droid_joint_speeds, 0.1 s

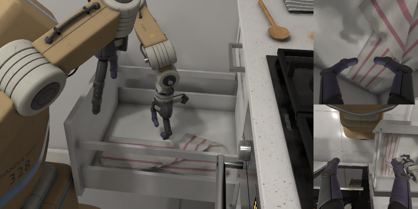R joints 164 -17 -114 47 56 116 -151, 327 44 834, -12 0 -99, 0 100 0, 126, tips 0 -74 146, 0 74 147. L joints -34 141 46 115 -68 19 -80, 405 342 498, -10 9 -99, 53 -84 -13, 34, tips 0 26 130, 0 -25 131. Torso joints 59. Camera 543 -623 1245, -13 83 -55, 99 15 0

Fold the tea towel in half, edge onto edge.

[0.00, 0.00, 0.00, 0.00, 0.00, 0.00, 0.00, 0.00, 0.000, 0.000, 0.000, 0.000, 0.000, 0.000, 0.02, -0.09, -0.17, -0.24, 0.15, -0.10, -0.95, 0.73, 0.000, 0.000, 0.000, 0.000, 0.000, 0.000, 0.000]
